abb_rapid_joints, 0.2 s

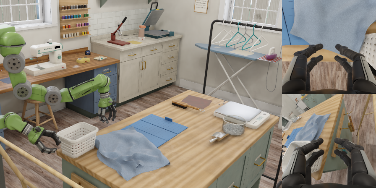R joints -51 -47 83 58 -4 -44 155, 444 180 1034, 66 53 -53, 28 -83 -48, 28, tips 19 -22 146, 18 22 147, -18 22 147, -18 -22 147. L joints 58 10 50 51 55 -130 79, 386 624 1016, 18 3 -98, -4 -100 -4, 31, tips 19 24 147, 18 -23 147, -18 -24 147, -18 24 147. Torso joints 825. Camera 1706 -711 1924, -58 73 -36, 77 64 5
T_ROB_R: MoveAbsJ [-50.6,-47.0,83.3,58.0,-4.3,-44.2,155.1], vmax, fine, tool0;
T_ROB_R: g_MoveTo 27.9;
T_ROB_R: Set_thumb [18.6,-22.0,146.3];
T_ROB_R: Set_index [18.4,22.0,146.5];
T_ROB_R: Set_middle [-18.4,22.2,146.5];
T_ROB_R: Set_ring [-18.4,-22.2,146.5];
T_ROB_L: MoveAbsJ [58.0,10.1,49.5,50.9,54.7,-129.8,78.7], vmax, fine, tool0;
T_ROB_L: g_MoveTo 31.3;
T_ROB_L: Set_thumb [18.6,23.8,146.6];
T_ROB_L: Set_index [18.4,-23.4,146.9];
T_ROB_L: Set_middle [-18.4,-24.4,146.6];
T_ROB_L: Set_ring [-18.4,24.4,146.7];
Set_torso [825.0];

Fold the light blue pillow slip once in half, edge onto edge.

T_ROB_R: g_MoveTo 28.3;
T_ROB_R: Set_thumb [18.6,-21.8,146.3];
T_ROB_R: Set_index [18.4,21.9,146.6];
T_ROB_R: Set_middle [-18.4,22.1,146.6];
T_ROB_R: Set_ring [-18.4,-22.1,146.6];
T_ROB_L: MoveAbsJ [58.9,9.2,46.9,54.5,50.2,-119.9,79.6], vmax, fine, tool0;
T_ROB_L: g_MoveTo 21.7;
T_ROB_L: Set_thumb [18.7,18.8,146.7];
T_ROB_L: Set_index [18.4,-17.4,146.9];
T_ROB_L: Set_middle [-18.4,-19.4,146.6];
T_ROB_L: Set_ring [-18.4,19.4,146.7];
